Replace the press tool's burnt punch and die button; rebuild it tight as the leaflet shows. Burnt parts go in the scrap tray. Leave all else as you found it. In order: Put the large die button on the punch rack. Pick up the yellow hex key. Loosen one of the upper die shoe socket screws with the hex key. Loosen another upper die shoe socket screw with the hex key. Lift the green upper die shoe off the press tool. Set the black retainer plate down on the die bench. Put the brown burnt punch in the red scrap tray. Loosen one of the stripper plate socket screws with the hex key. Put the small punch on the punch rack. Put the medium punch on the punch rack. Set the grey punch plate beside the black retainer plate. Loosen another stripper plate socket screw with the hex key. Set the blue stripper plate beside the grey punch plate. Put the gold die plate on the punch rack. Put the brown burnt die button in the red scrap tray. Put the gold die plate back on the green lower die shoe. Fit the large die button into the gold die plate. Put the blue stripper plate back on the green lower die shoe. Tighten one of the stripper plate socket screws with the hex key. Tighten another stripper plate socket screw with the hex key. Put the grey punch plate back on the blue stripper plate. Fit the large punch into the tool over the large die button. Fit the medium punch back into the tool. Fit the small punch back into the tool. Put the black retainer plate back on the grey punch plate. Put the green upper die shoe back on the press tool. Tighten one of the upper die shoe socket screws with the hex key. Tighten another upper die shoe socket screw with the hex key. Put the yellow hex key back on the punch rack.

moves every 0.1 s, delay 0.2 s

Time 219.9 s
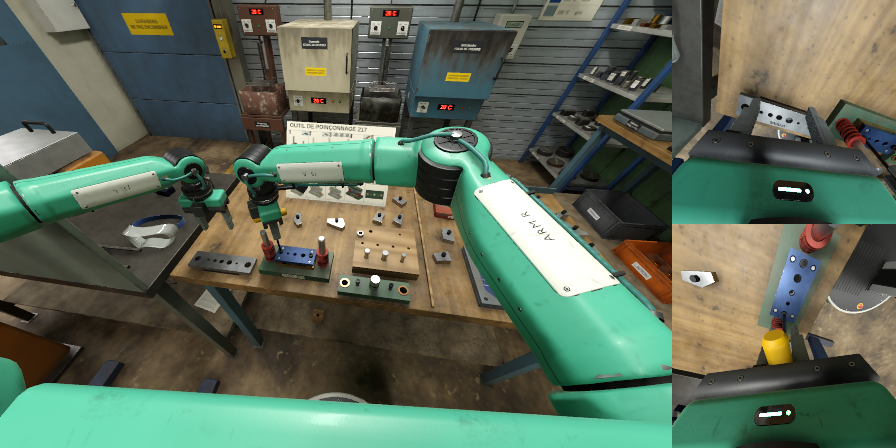C546 R461620354501600500546500411019e548549327 L409629368500600500600500503068e359557292 E503546

R500500498500446502500
R500500498500446501500
R500500498500450501500
R501500499500469501500
R501500499500488500500
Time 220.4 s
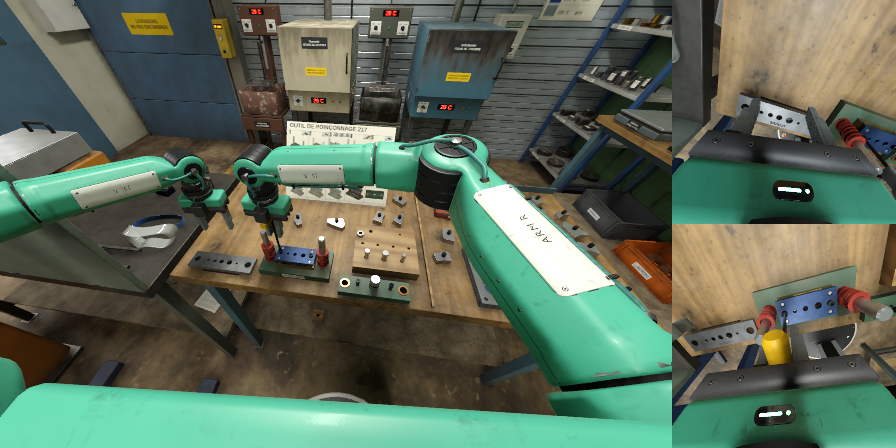C546 R460620354500600500599500489019e549552328 L409629368500600500600500503068e359557292 E503546

hold
R501500499500500500500
R501499499500501500500
R501495499500506500500
R501490499500514500500
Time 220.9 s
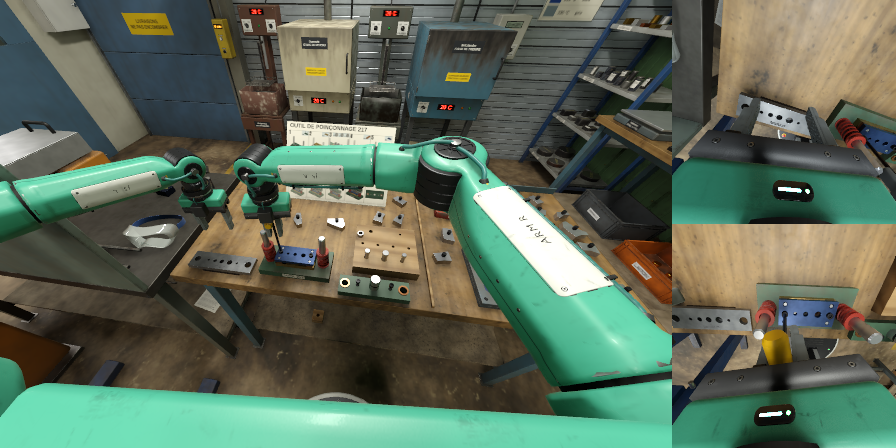C546 R460620354500600500600500507019e549553328 L409629368500600500600500503068e359557292 E503546

R502490498500529500500e499490499
R502495498500543500500e499492499
R502498498500550500500
R501500498500551500500
R501499499500551500500
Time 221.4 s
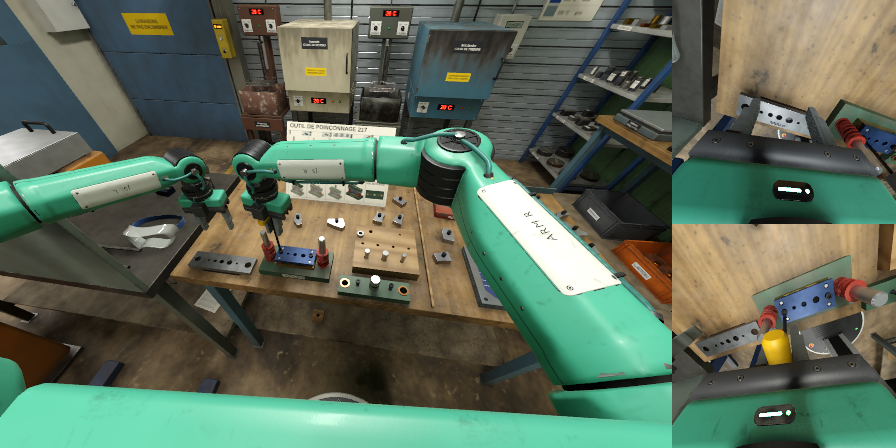C546 R461617354500600500591500459019e549549327 L409629368500600500600500503068e359557292 E503546

R501499498500551500500
R502498498500551500500
R502499498499551500500
R501499498499551500500
R501499499500552499500
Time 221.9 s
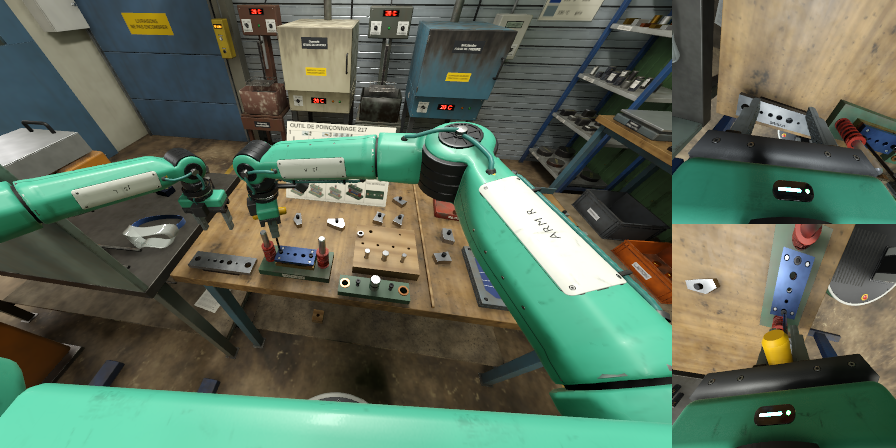C546 R461617354500600500520501402019e549547327 L409629368500600500600500503068e359557292 E503546

R501499499500552499500
R501499498500551499500
R501499498500551500500e496492498
R501499499500552500500
R501499499500551500500
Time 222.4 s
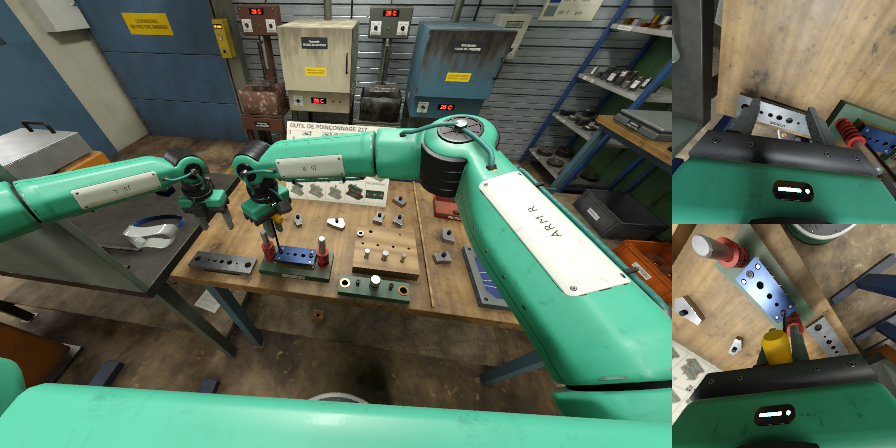C546 R461618354500600500431500427019e548544327 L409629368500600500600500503068e359557292 E503546

R501499499500551499500
R501499498499552499500
R501499498500552500500
R501499499500551500500
R501499499500551499500
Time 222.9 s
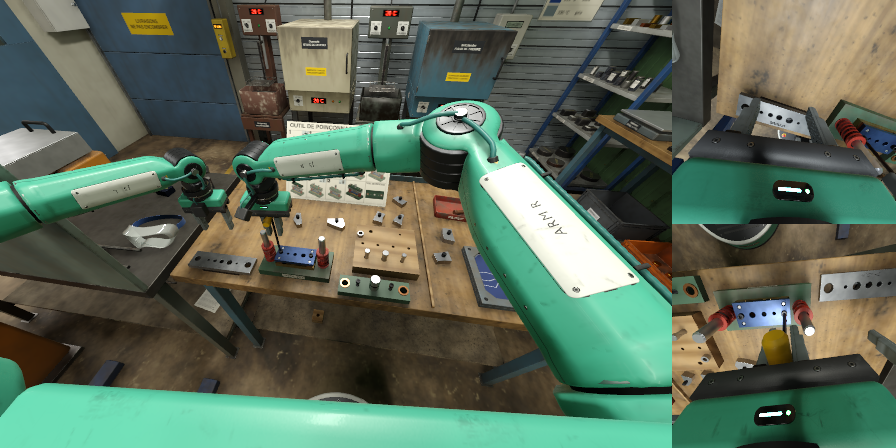C546 R461618354500600500401500514019e547540326 L409629368500600500600500503068e359557292 E503546

R501499498499552499500
R501499499500548500500
R501499499500530500500
R502498499500511500500
R502498499500502500500
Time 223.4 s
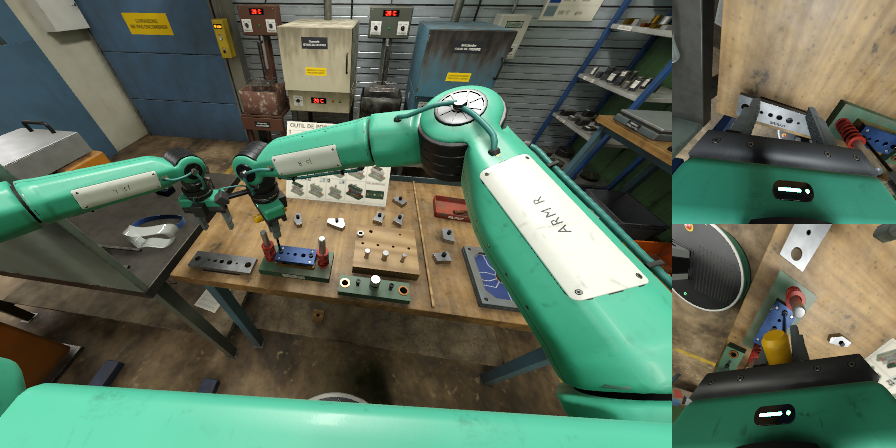C546 R461618354500600500449500586019e545535324 L409629368500600500600500503068e359557292 E503546

hold
R501500498
R501504499
R501507499
R501505499
hold
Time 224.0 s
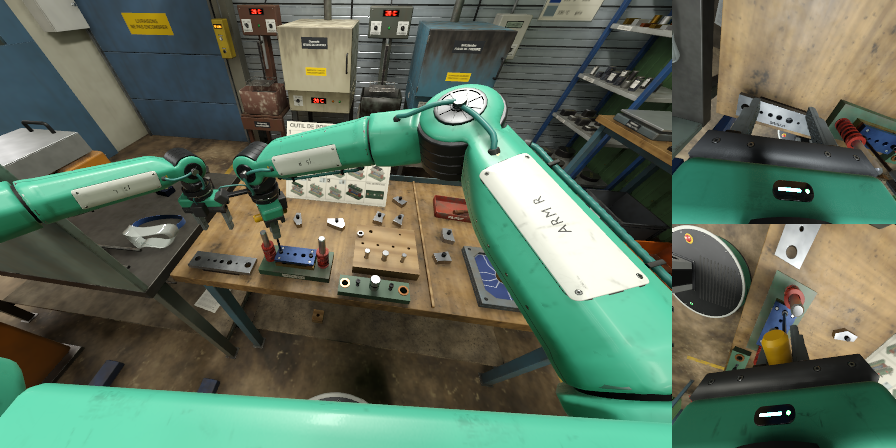C546 R461618354500600500453500588019e545535324 L409629368500600500600500503068e359557292 E503546

hold
R501501499500479500500
R500501499500457500500
R500501499500448501500
R500501499500447501500
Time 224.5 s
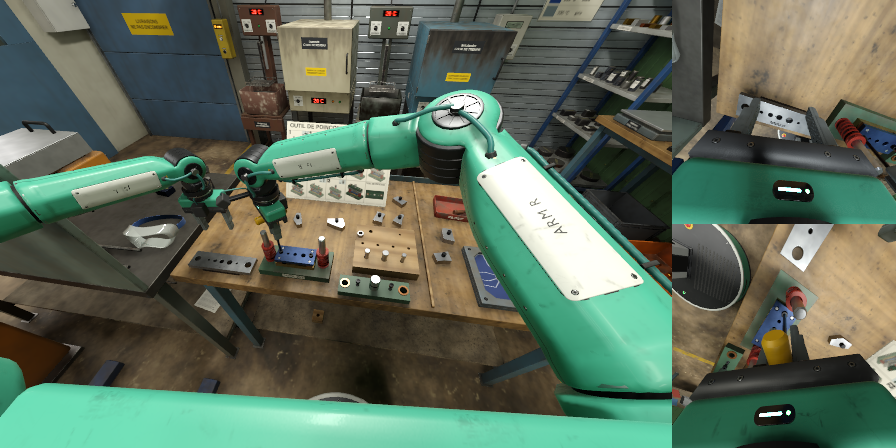C546 R461620354500600500436500577019e545536325 L409629368500600500600500503068e359557292 E503546

R501501499500446501500
R500501499500446501500
R500501500500446502500
R500500500500447502500e501510502
R501500500500447501500
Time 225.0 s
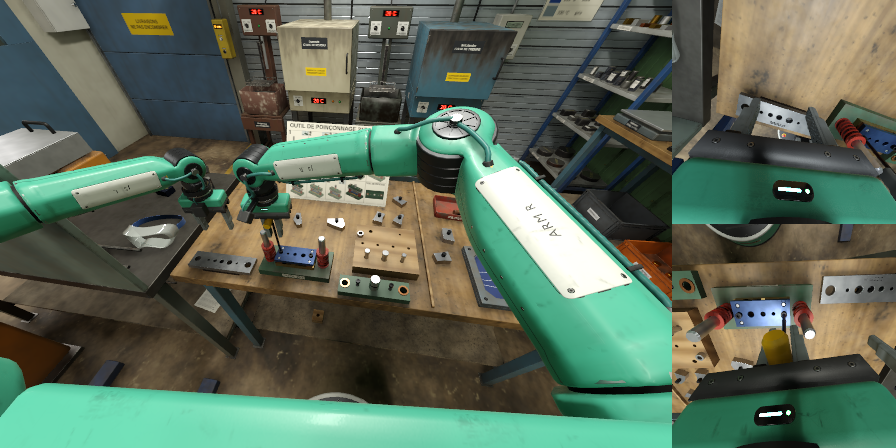C546 R460620354501600500401501490019e546542326 L409629368500600500600500503068e359557292 E503546

R500500500501447501500
R500500500501446502500
R500500500501446502500
R500500500501447502500
R500500500501447502500
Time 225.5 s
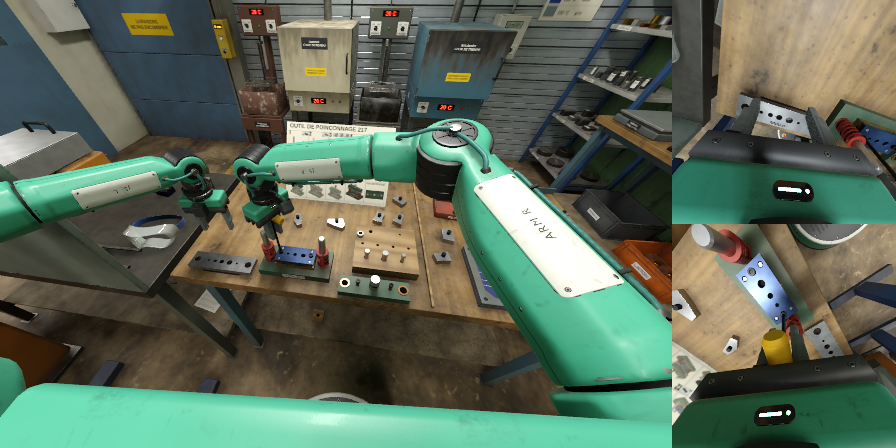C546 R461620354501600499453500412019e547546327 L409629368500600500600500503068e359557293 E503546

R500500499501447502500
R500500499501446502500
R500500499500446502500e501504500
R500500499500447502500
R500500499500447502500
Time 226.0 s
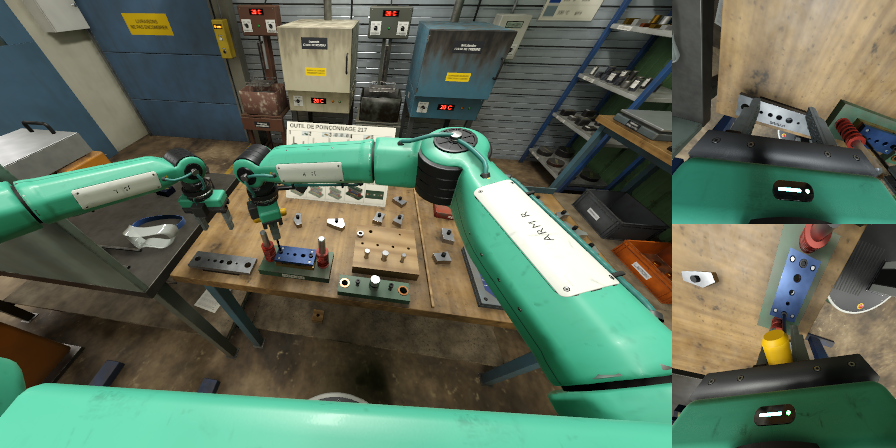C546 R461620354501600500547500411019e548549327 L409629368500600500600500503068e359557292 E503546

R500500499500446501500
R500500499500446501500
R500500499500451501500
R501500499500469501500
R501500499500488501500
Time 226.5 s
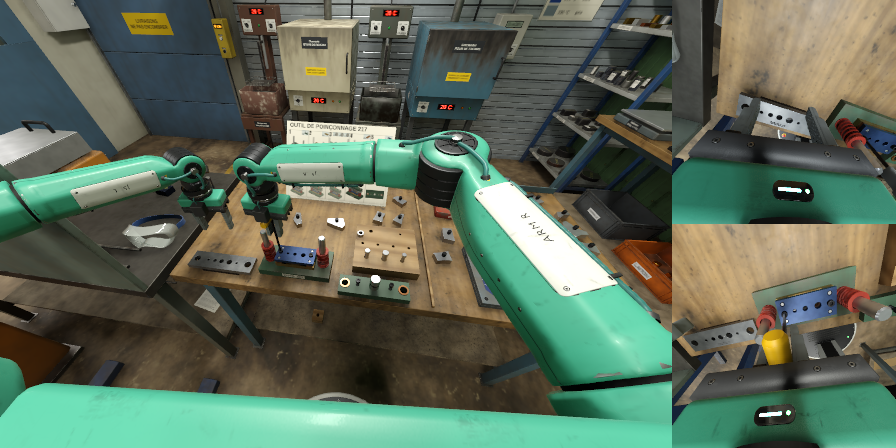C546 R460619354500600500599500488019e549551327 L409628368500600500600500503068e359557292 E503546

hold
hold
R501494499500506500500
R501490499500514500500
R501490498500529500500
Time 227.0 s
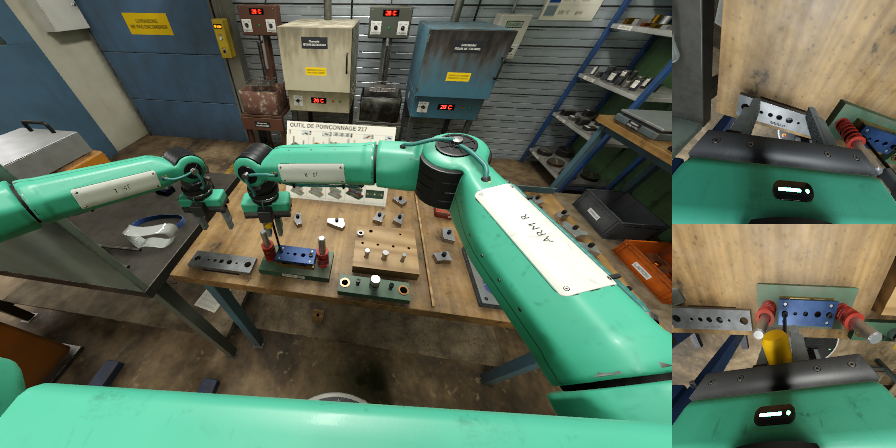C546 R460619354500600500600500506019e549551328 L409628368500600500600500503068e359557292 E503546

R501495498500543499500
R501498498499549499500
R501499498500551500500
R502500499500551500500
R502499499500552500500
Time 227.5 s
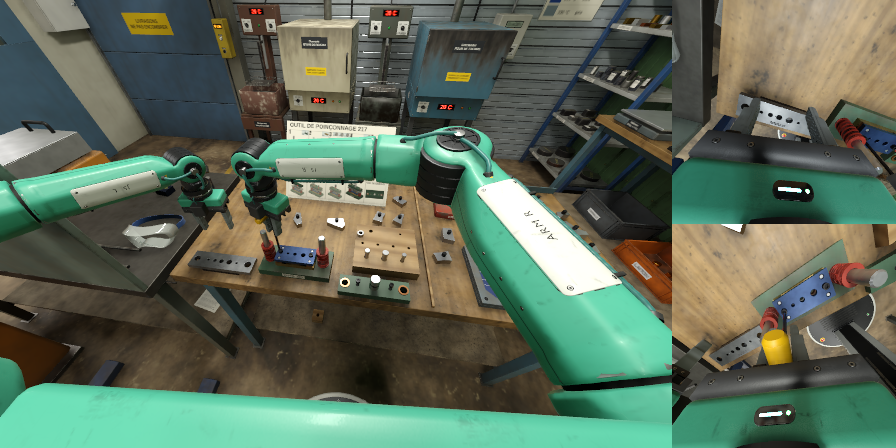C546 R460616354500600500582500442019e549549327 L409628368500600500600500503068e359557292 E503546

R502499499500552500500e497493499
R502499498500551500500
R501499498500551500500
R501499498500551499500
R501499499499552499500
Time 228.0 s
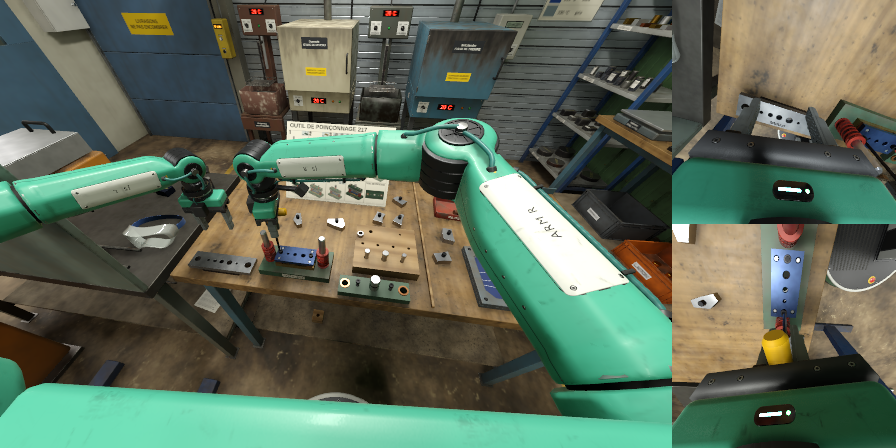C546 R461617354500600500501500400019e549546327 L409629368500600500600500503068e359557292 E503546

R501499499500552500500
R501499499500551500500
R501499498500551500500
R501499498500551499500
R501499499500551499500
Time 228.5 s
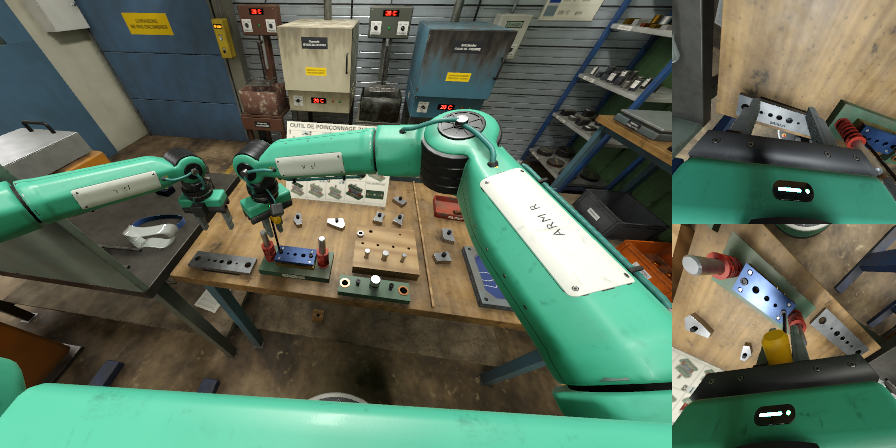C546 R461617354500600500419500442019e548543326 L409629368500600500600500503068e359557292 E503546

R501499499500552500500
R501499499500551500500
R501498498499551499500e493490496
R501499498499552499500
R501499498500551499500
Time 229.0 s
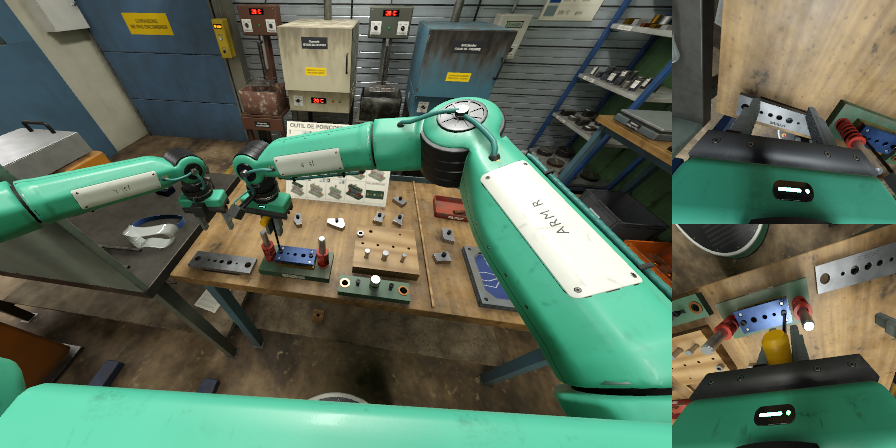C546 R461617354500600500405500532019e547539325 L409629368500600500600500503068e359557292 E503546

R501499499500548500500
R502499499500531500500
hold
hold
R500499499500500500500
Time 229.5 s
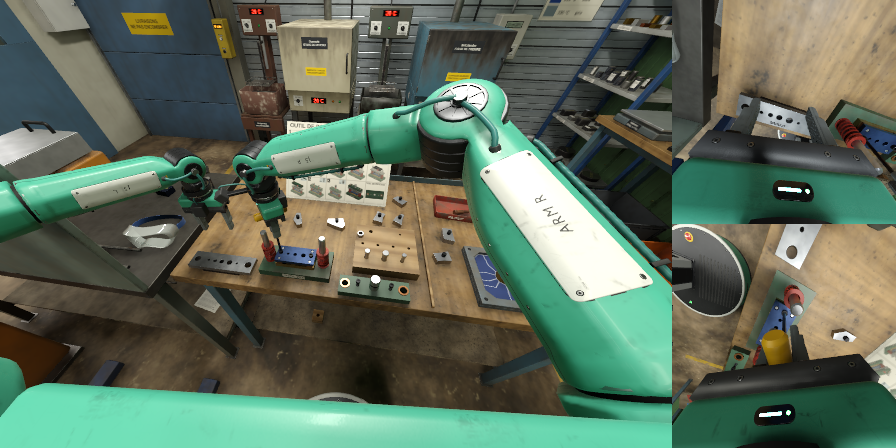C546 R461617354500600500453500588019e544533324 L409629368500600500600500503068e359557292 E503546

hold
hold
R501503498
R501507499
R501506499
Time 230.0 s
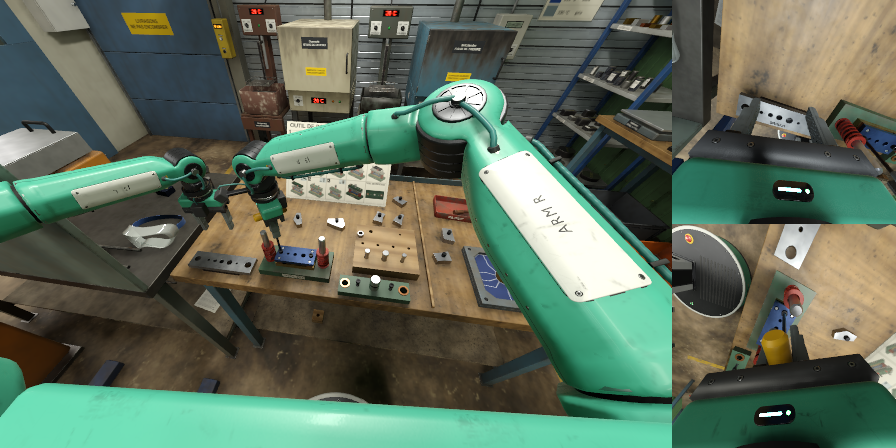C546 R461618354500600500453500588019e544533323 L409629368500600500600500503068e359557292 E503546

hold
hold
R501501499500477501500
R501501499500455501500
R501501499500445501500
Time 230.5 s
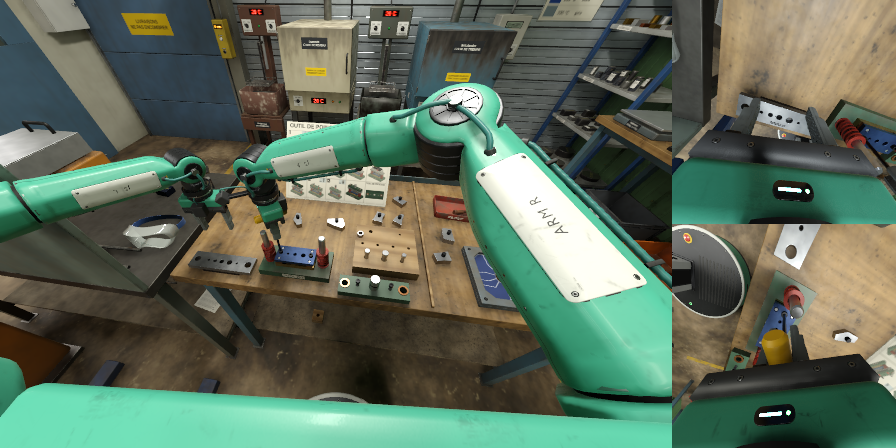C546 R461619354500600500450500586019e543534324 L409629368500600500600500503068e359557292 E503546

R501501499500444501500
R501501499500444501500
R500501499500444501500
R500501499500444501500
R501500500500444502500
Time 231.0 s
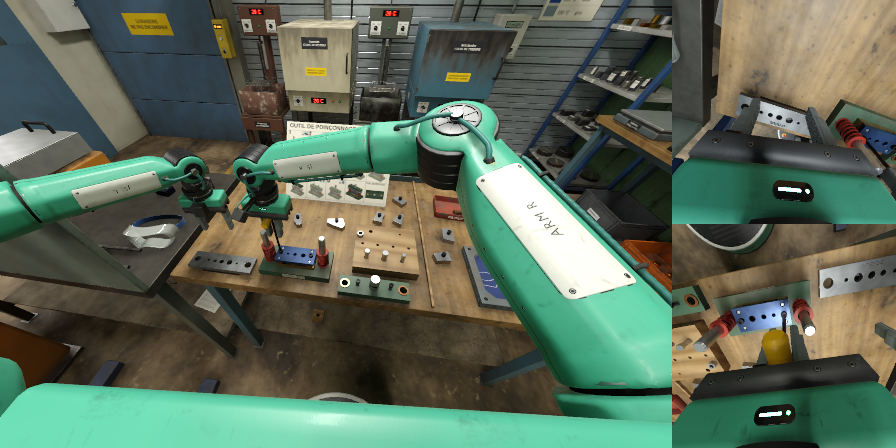C546 R461619354501600500400501504019e546540326 L409629368500600500600500503068e359557292 E503546

R501500500500444502500
R501500500501444501500
R500500500501444501500
R500500500501444502500
R500500500501444502500e501507501
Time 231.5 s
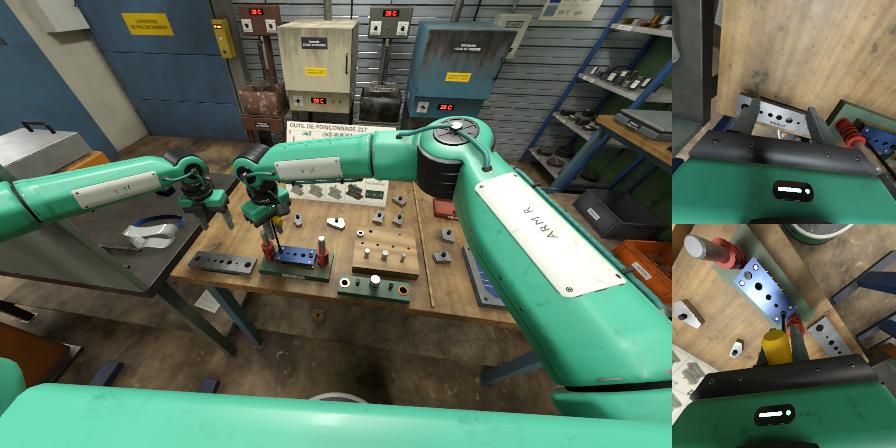C546 R460619354501600500445500417019e547545327 L409629368500600500600500503068e359557292 E503546

R500500500501444502500
R500500500501443502500
R500500500500443502500
R500500499500444502500
R500500499500444502500
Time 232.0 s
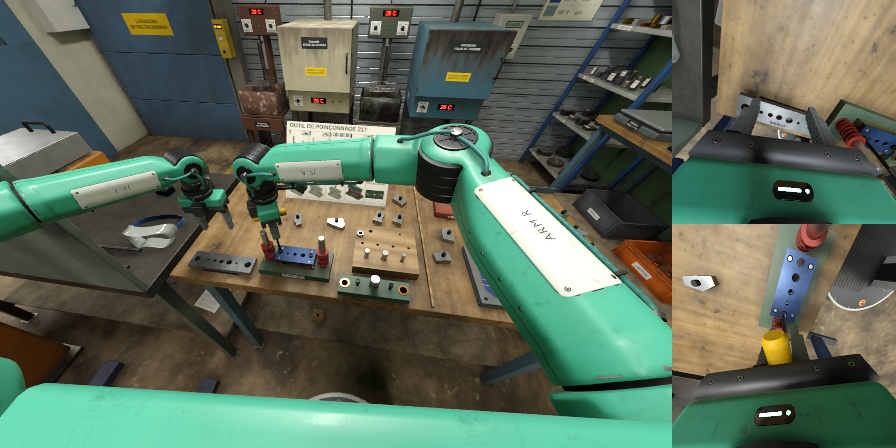C546 R461619354501600500543500410019e548548327 L409629368500600500600500503068e359557292 E503546

R500500499500444502500
R500500499500444502500
R501500498500444501500
R501500498500444501500e499503500
R501500499500444501500
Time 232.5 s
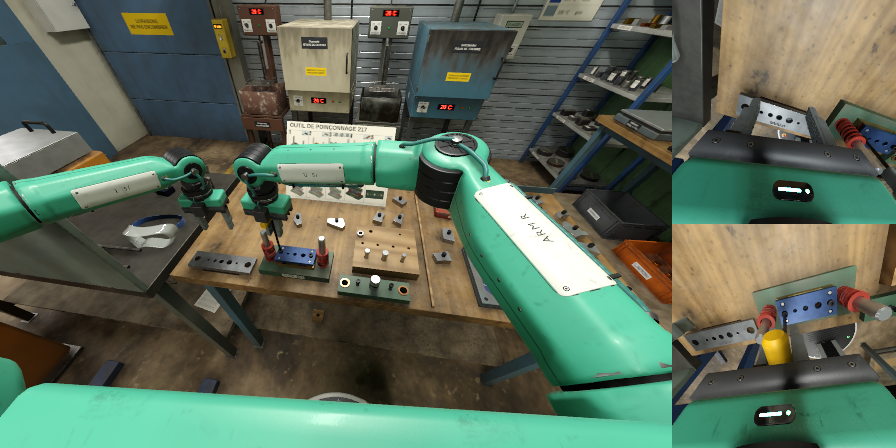C546 R460619354500600501599500490019e549551328 L409629368500600500600500503068e359557292 E503546

R501500499500443500500
R501500499501444500500
R501500499501448501500
R501500500500467501500
hold
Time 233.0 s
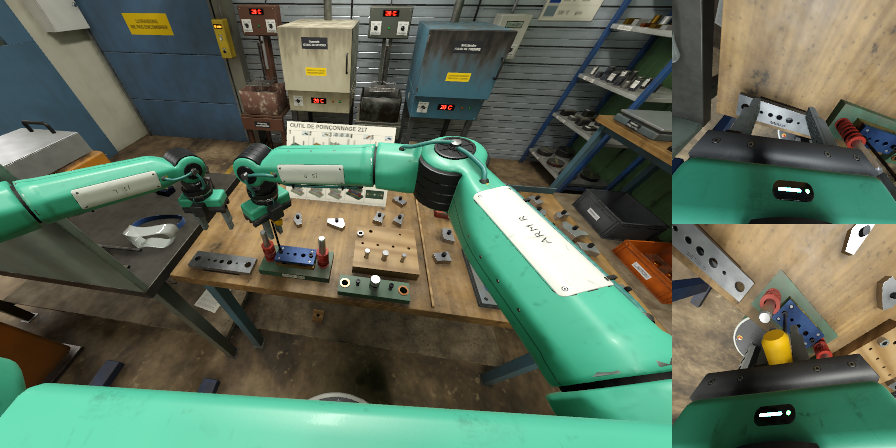C546 R460619354500600500560500580019e549553328 L409629368500600500600500503068e359557292 E503546

R501500500501498500500
hold
R501499500
R501494500500506500500
R501490500500514500500
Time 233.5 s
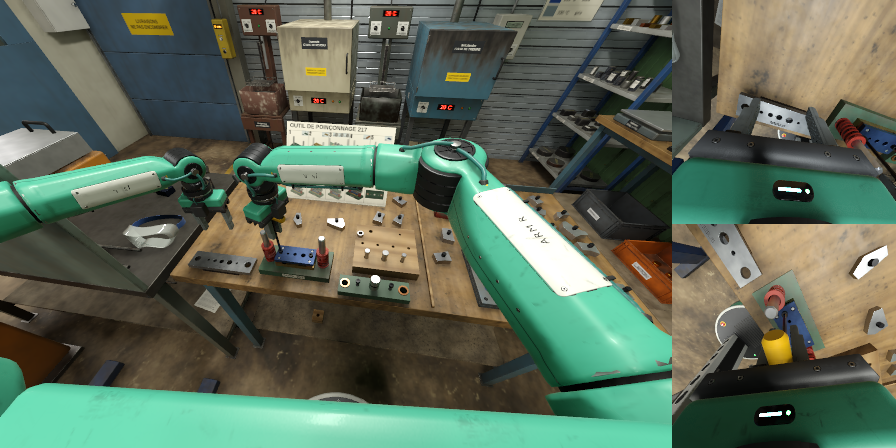C546 R460619354500600500544500590019e549553328 L409629368500600500600500503068e359557292 E503546

R501490499501530500500
R502495498501545500500
R502498498500553500500
R502499499499554500500
R501500499499554500500
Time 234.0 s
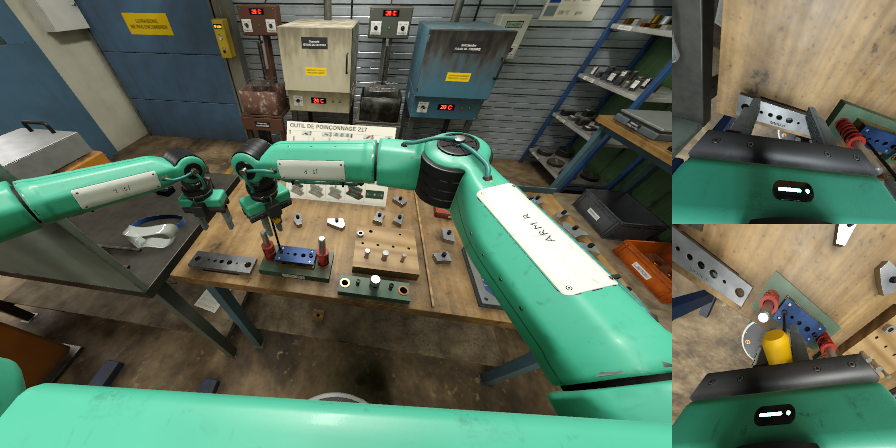C546 R461617354500600501583500556019e549551328 L409629368500600500600500503068e359557292 E503546

R501499498500554500500
R501499498500555499500
R502499498500554499500e496495499
R501499498500554500500
R501499499500554500500
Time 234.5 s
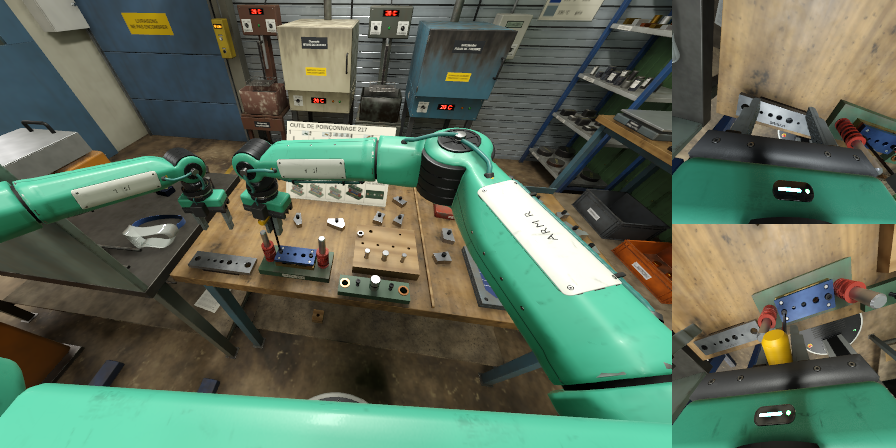C546 R461617354500600500592500460019e549549327 L409629368500600500600500503068e359557292 E503546

R501499499500554500500
R501499499500555500500
R501499498500555500500e495494499
R501499498500555500500
R501498499500554500500
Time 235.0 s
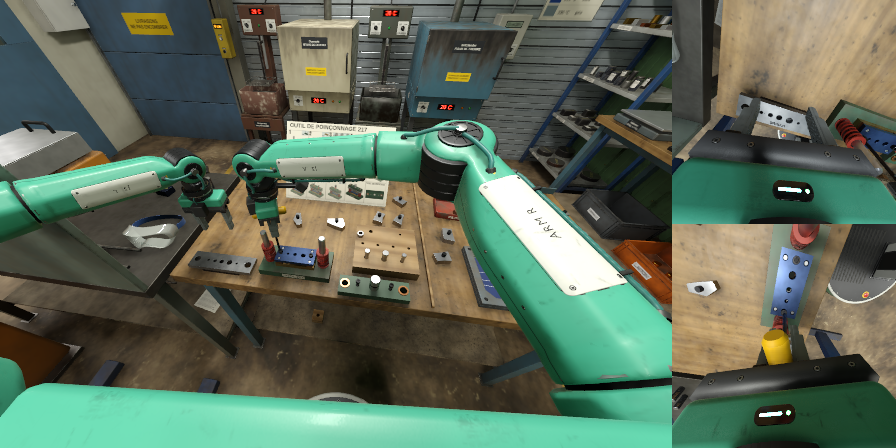C546 R461617354500600500515500401019e549546327 L409629368500600500600500503068e359557292 E503546

R502499499499554500500
R502499499499554499500
R501499499500555499500
R501499499500555499500
R501499498500554500500e494492498
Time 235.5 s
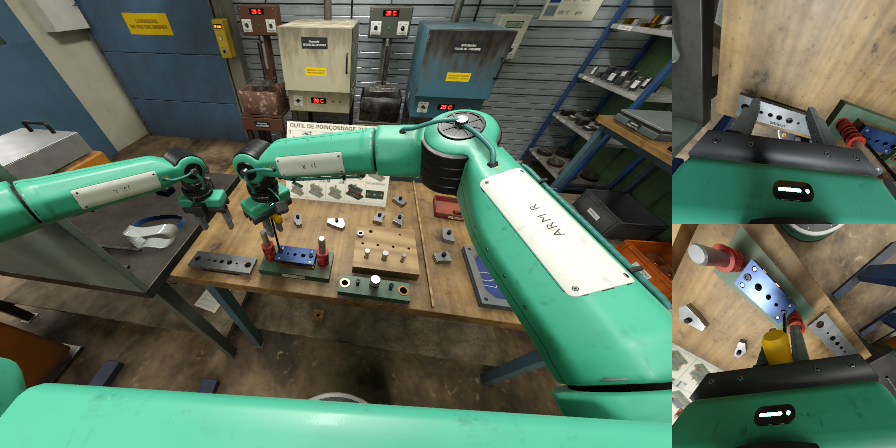C546 R461617354500600500425500434019e548543326 L409629368500600499600500503068e359557292 E503546

R501499498500554500500
R501499498500554499500
R501499499500554499500
R501499499500555500500
R501498499500555500500
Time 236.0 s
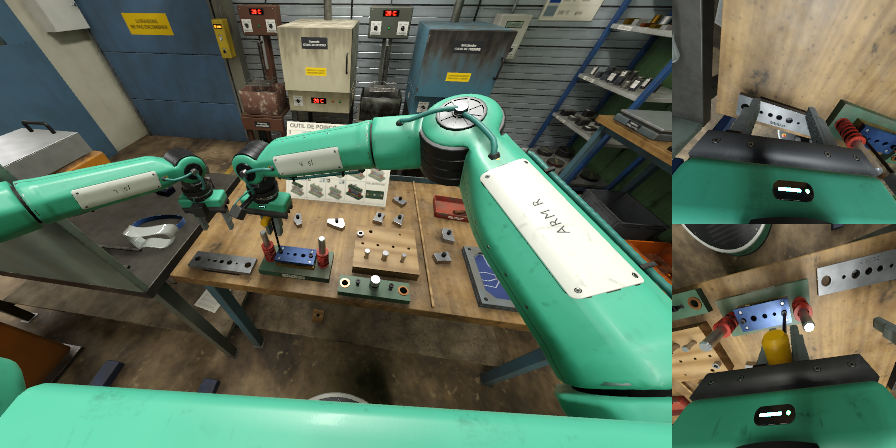C546 R461617354500600500404500528019e546538325 L409629368500600500600500503068e359557292 E503546

R501499498499551500500
R501499499499532499500
R501499499500512500500
hold
hold
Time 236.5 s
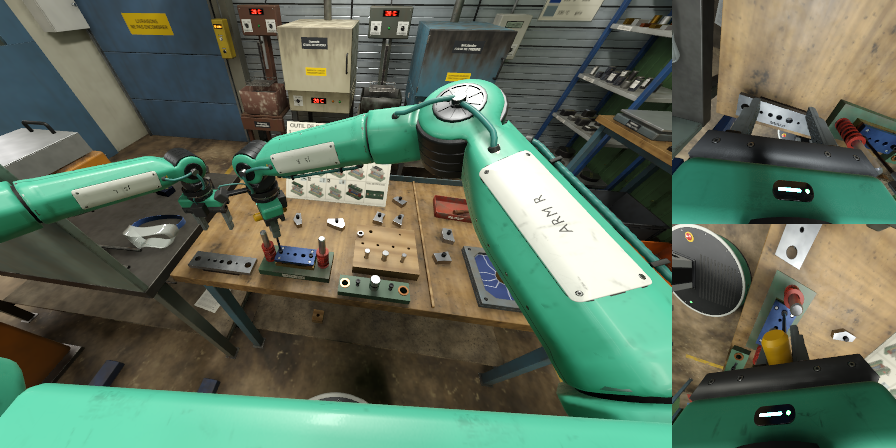C546 R461617354500600500452500588019e544533324 L409629368500600500600500503068e359557292 E503546

R501503499
R501507499
R501506499
hold
hold
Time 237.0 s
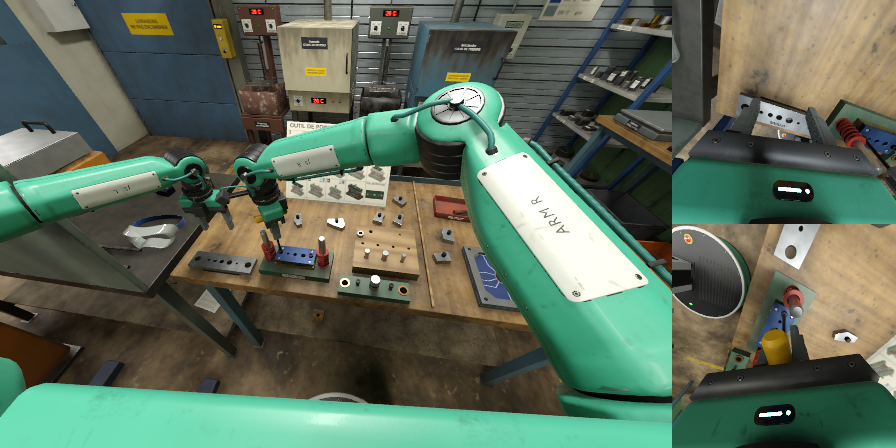C546 R461619354500600500453500588019e544534324 L409629368500600500600500503068e359557292 E503546

R501501499500477500500
R501501499500454500500
R501501499500445501500e502512503
R501501499500444501500
R501501499501444501500
R500501499501444501500
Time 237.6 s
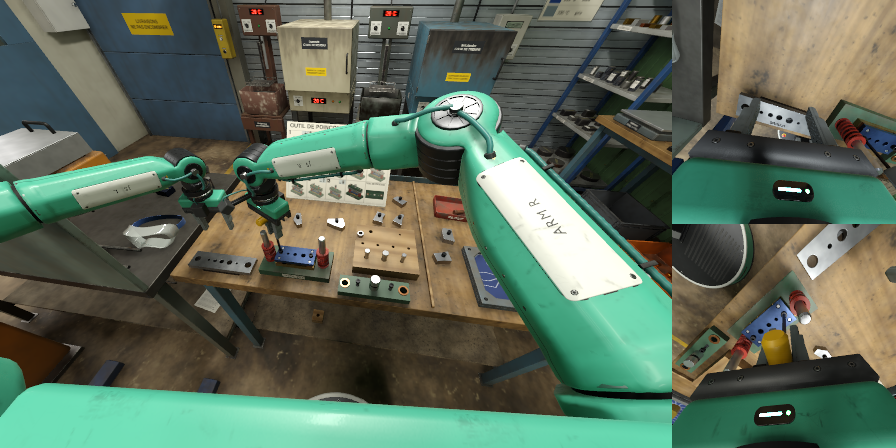C546 R461619354500600500415500553019e545537325 L409629368500600499600500503068e359557292 E503546

R501501499500444501500
R501501500500444501500
R501501500500444501500
R501501500501444501500
R501500500501444502500
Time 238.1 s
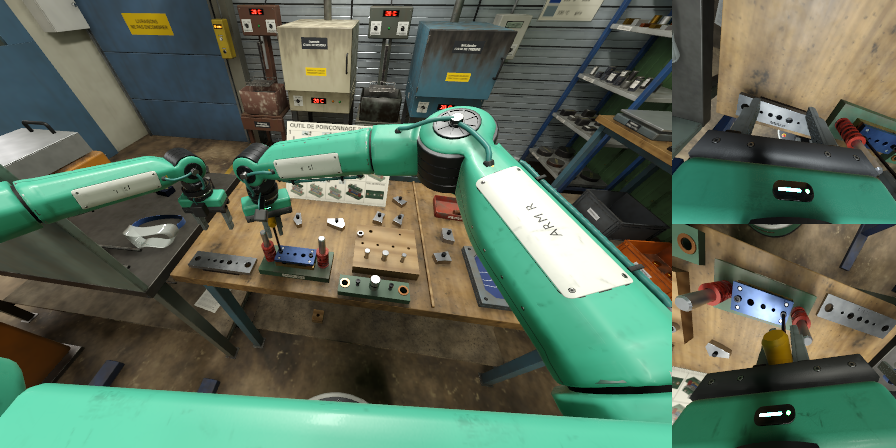C546 R460619354501600499411500455019e546542326 L409629368500600500600500503068e359557292 E503546

R500500500501444502500
R500500500501443502500e500506501
R500500500501444502500
R500500499501444502500
R500500499500443502500
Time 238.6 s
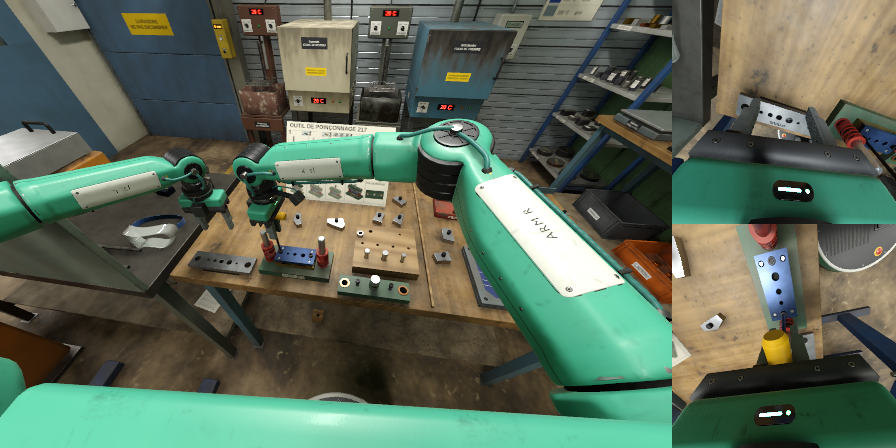C546 R461619354501600500493500400019e547546327 L409629368500600500600500503068e359557292 E503546

R500500499500444502500
R500500499500444502500
R500500499500444502500
R500500499500443501500
R500500498500444501500
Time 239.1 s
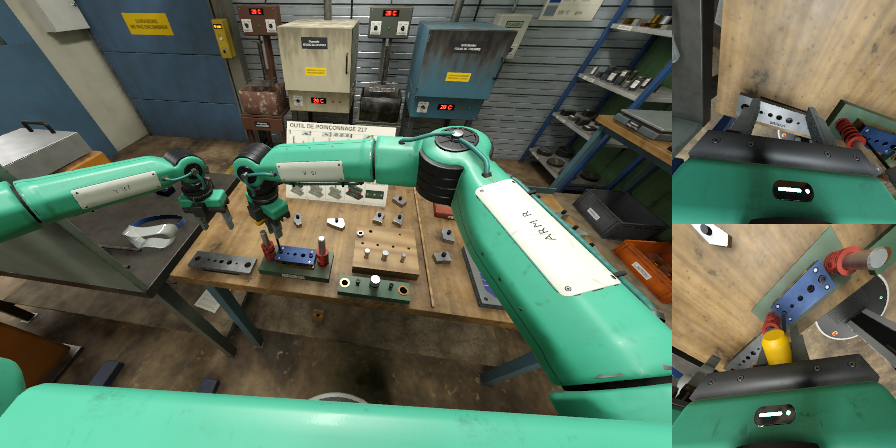C546 R461619354501600500581500442019e548549327 L409629368500600500600500503068e359557292 E503546

R501500499500444501500
R501500499500444501500
R501500499500444501500
R501500499501444501500e499503500
R501500499501448501500
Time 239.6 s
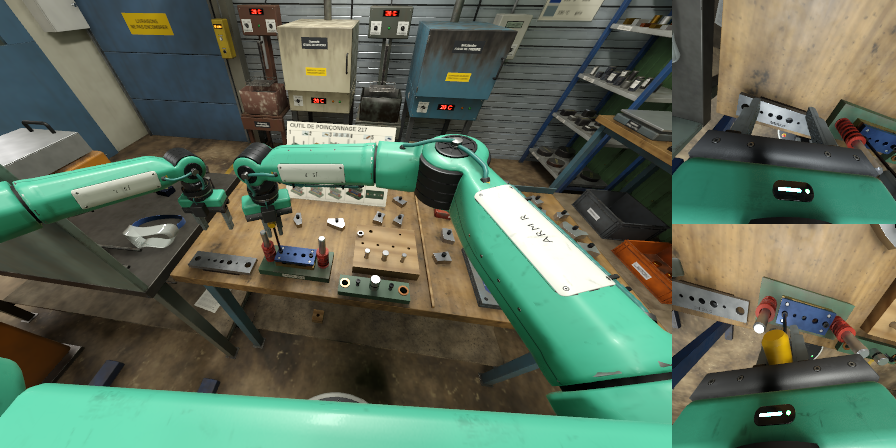C546 R460619354500600500592500540019e549552328 L409629368500600500600500503068e359557292 E503546

R501500500501467500500
R501500500501488500500
hold
hold
R501495500500506500500
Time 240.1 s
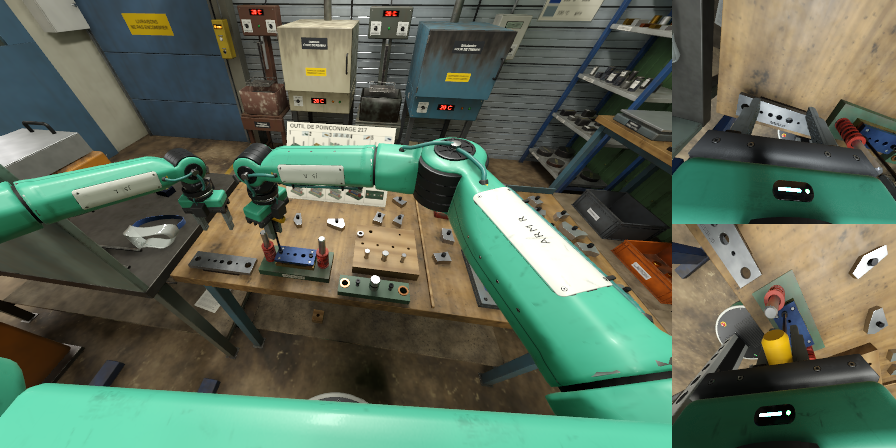C546 R460619354500600500544500590019e549553328 L409629368500600500600500503068e359557292 E503546

R501490500500514500500
R501490499500530500500
R501495498500546500500
R502498498500553500500
R502499499500554500500
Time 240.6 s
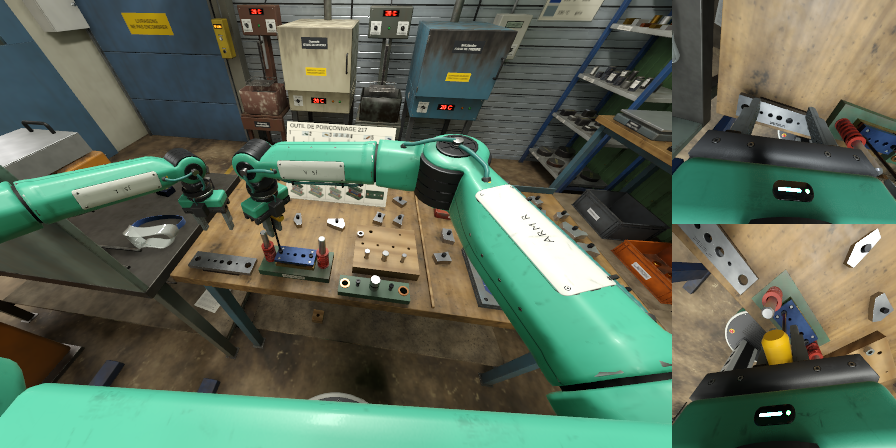C546 R460617354500600500563500578019e549552327 L409629368500600499600500503068e359557292 E503546

R501499499500554499500
R501499498500554499500
R501499498500554500500
R502499499500555500500e498494499
R502499499499555500500
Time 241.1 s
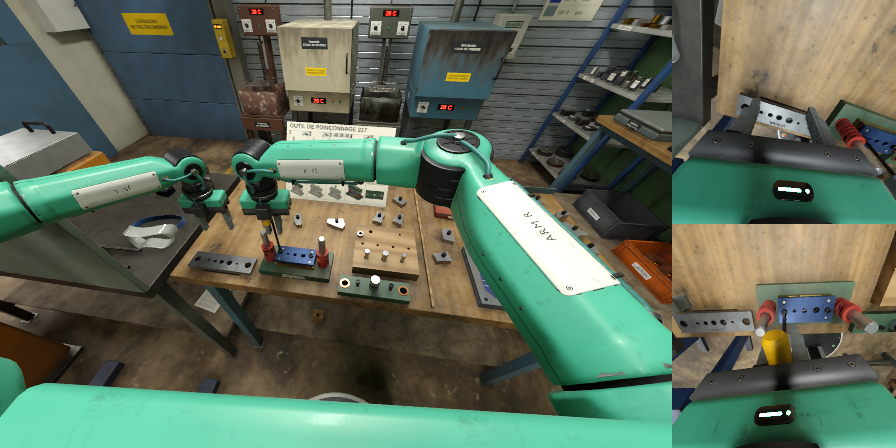C546 R460617354500600500599500490019e549550327 L409629368500600500600500503068e359557292 E503546

R501498499500554500500
R501499498500554500500
R501499498500554500500
R501499499500555500500
R501499499499555499500
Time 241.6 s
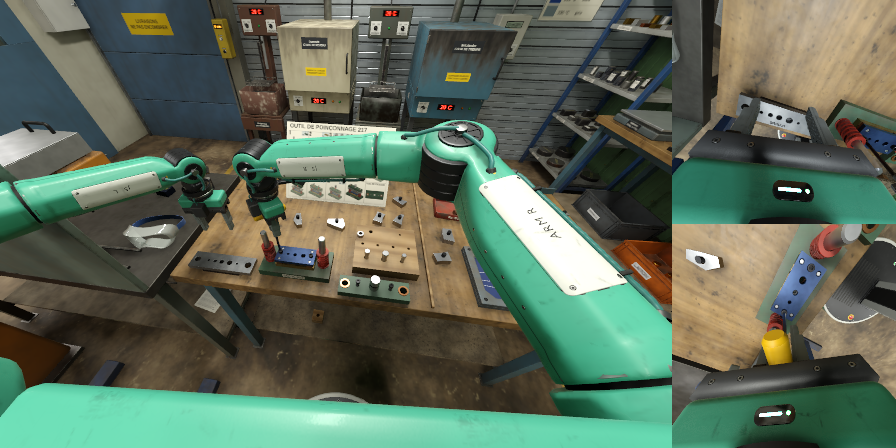C546 R461617354500600500545500410019e549546327 L409629368500600500600500503068e359557292 E503546

R501499498499554499500
R501499499500554499500e495491497
R501499499500554500500
R501498499500555500500
R501499498500555499500
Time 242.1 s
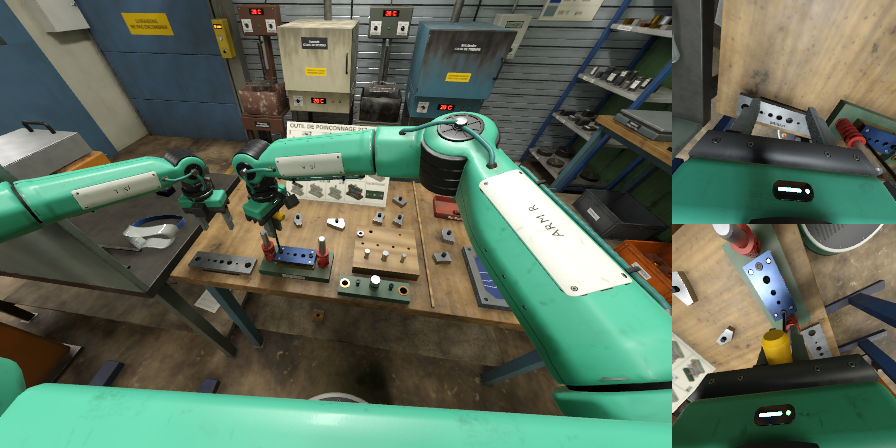C546 R461617354500600500448500415019e548543326 L409629368500600499600500503068e359557292 E503546

R501499498500554499500
R501499499500554499500
R501499499500554500500
R501499498500554500500
R501499498500554499500
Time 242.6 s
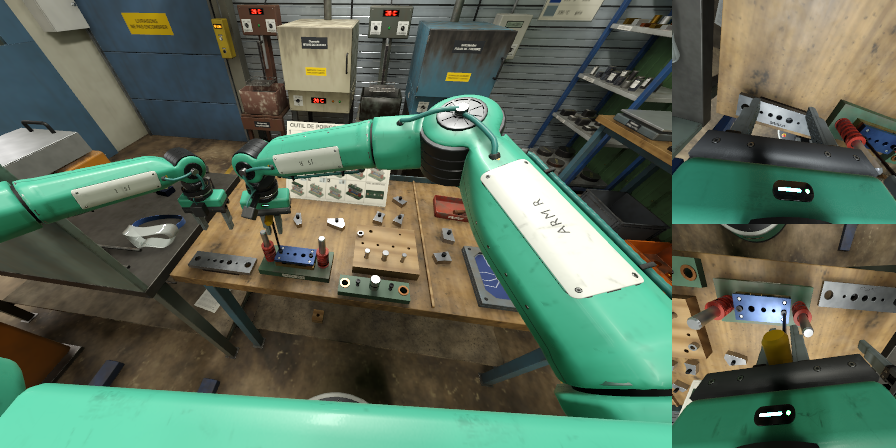C546 R461617354500600500400500498019e546537325 L409629368500600500600500503068e359557292 E503546

R501499499499555499500
R501499499500551500500
R501499499500532500500
hold
R502498499500502500500
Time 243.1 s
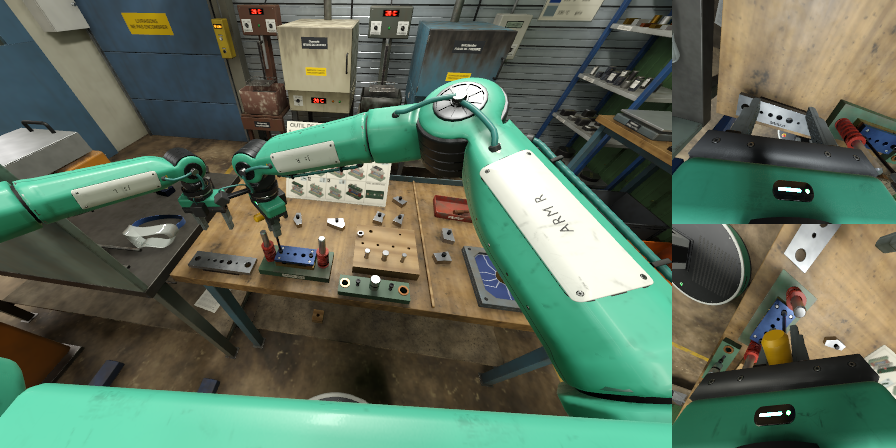C546 R461617354500600500444500583019e544532323 L409629368500600500600500503068e359557292 E503546

hold
hold
R501504498
R501508498
hold
